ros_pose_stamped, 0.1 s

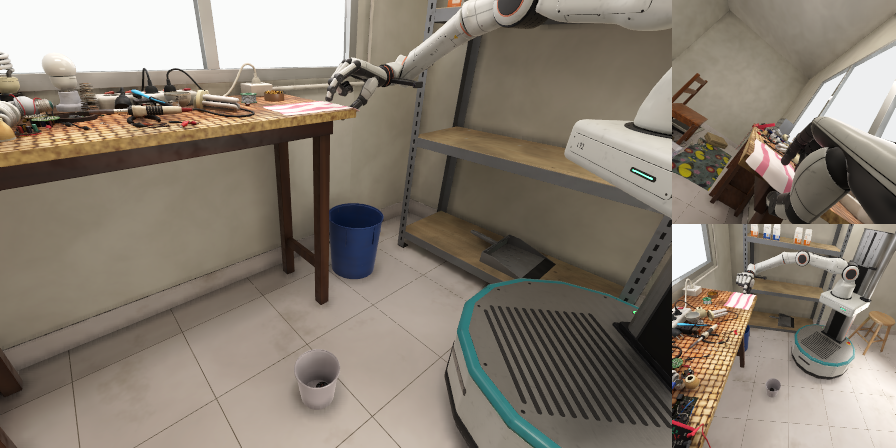R 675 -404 752, 55 48 -69, 51 46 72, 31, tips 21 30 176, 22 103 178, 9 62 105, -14 57 94, -30 55 85. Camera 579 592 899, 8 -88 -48, -99 -10 2
pose: {position: {x: 0.6749, y: -0.4037, z: 0.7517}, orientation: {x: 0.376, y: 0.839, z: 0.357, w: 0.165}}
gripper: {position: 0.0307}
thumb: {thumb_x: 0.0214, thumb_y: 0.0304, thumb_z: 0.1765}
index: {index_x: 0.0216, index_y: 0.1033, index_z: 0.1776}
middle: {middle_x: 0.0093, middle_y: 0.0616, middle_z: 0.1054}
ring: {ring_x: -0.0139, ring_y: 0.0572, ring_z: 0.0939}
little: {little_x: -0.0301, little_y: 0.0555, little_z: 0.0849}

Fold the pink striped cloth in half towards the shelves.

pose: {position: {x: 0.6749, y: -0.4039, z: 0.7513}, orientation: {x: 0.376, y: 0.839, z: 0.357, w: 0.164}}
gripper: {position: 0.0242}
thumb: {thumb_x: 0.0214, thumb_y: 0.0364, thumb_z: 0.1755}
index: {index_x: 0.0216, index_y: 0.0983, index_z: 0.1766}
middle: {middle_x: 0.0093, middle_y: 0.0615, middle_z: 0.1034}
ring: {ring_x: -0.0139, ring_y: 0.0572, ring_z: 0.0919}
little: {little_x: -0.0301, little_y: 0.0555, little_z: 0.0829}
